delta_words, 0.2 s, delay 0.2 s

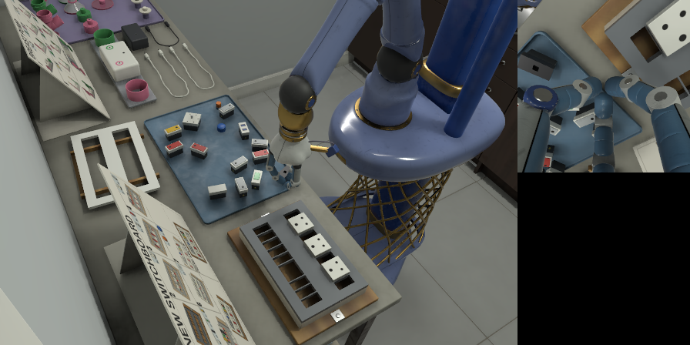R 104 815 717, 0 100 -1, -64 0 -77, 5, tips 0 -11 146, 9 5 146, -9 5 146. Base. Camera 927, 3 74 67, 100 -5 0

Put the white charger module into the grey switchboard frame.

R left 31 up 3 away 79 ccw 16 open 16t500490500i509506500m491506500 B500500500
